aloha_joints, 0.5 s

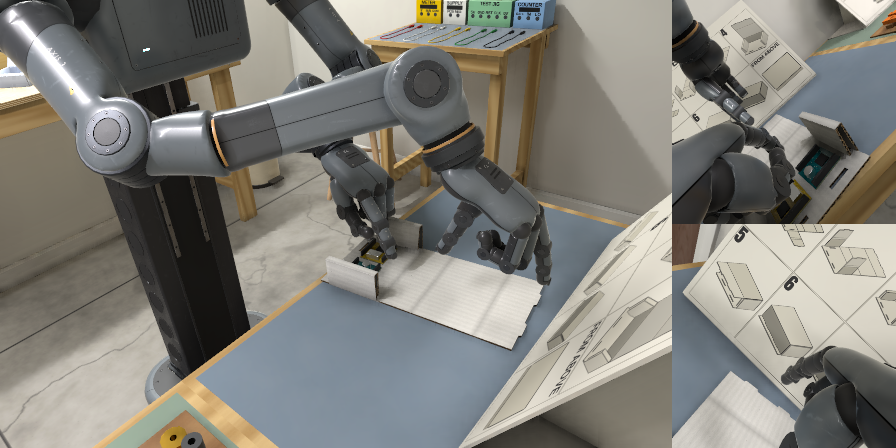R joints 49 12 -39 70 21 -76 39, 689 -12 68, -10 -2 -99, 99 14 -10, 70, tips 17 -12 122, 29 104 124, 6 44 75, -13 40 67. L joints 23 31 -63 115 -11 -74 68, 496 -7 26, 20 -3 -98, -96 16 -21, 0, tips 35 -77 95, 30 -110 120, 6 -40 64, -13 -37 60. Torso joints 690. Base. Camera 884 -459 418, -60 61 -52, 74 66 -8
[0.400, 0.534, -1.104, 2.001, -0.191, -1.286, 1.188, 0.00, 0.035, -0.077, 0.095, 0.030, -0.110, 0.120, 0.006, -0.040, 0.064, -0.013, -0.037, 0.060, 0.862, 0.202, -0.679, 1.225, 0.369, -1.318, 0.673, 0.73, 0.017, -0.012, 0.122, 0.029, 0.104, 0.124, 0.006, 0.044, 0.075, -0.013, 0.040, 0.067, 0.690, 0.000, 0.000, 0.000]

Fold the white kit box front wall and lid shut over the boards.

[0.366, 0.526, -1.137, 1.929, -0.250, -1.211, 1.233, 0.00, 0.035, -0.077, 0.095, 0.030, -0.110, 0.120, 0.006, -0.040, 0.065, -0.013, -0.037, 0.060, 0.905, 0.204, -0.758, 1.109, 0.419, -1.219, 0.709, 0.49, 0.017, 0.004, 0.121, 0.027, 0.086, 0.120, 0.006, 0.044, 0.075, -0.013, 0.040, 0.066, 0.690, 0.000, 0.000, 0.000]
